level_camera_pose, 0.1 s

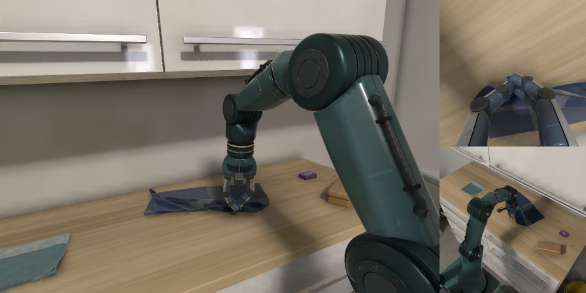R 28 276 539, -7 99 8, -100 -8 5, 0, tips 0 -3 123, 10 3 124, -10 7 124. Camera 317, -1 24 97, 100 5 0
R507569385493599508400492505000t500500500i500500500m500500500

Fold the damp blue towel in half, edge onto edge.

R507569385492599508401491508001t500516491i500487493m500486493
